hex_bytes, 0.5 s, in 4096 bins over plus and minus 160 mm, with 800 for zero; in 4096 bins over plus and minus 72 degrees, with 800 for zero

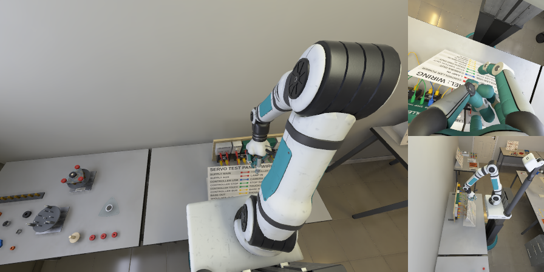R 244 686 327, 6 88 -46, -87 28 40, 27, tips 0 32 88, 20 -6 146, -9 -8 125, -12 17 146, 19 3 102. Base. Camera 1875, 0 80 60, 100 0 0

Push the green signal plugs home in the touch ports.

800800800800800800D1B8008008008BC7C780D8C390796378F89E80D7577CF972800800800
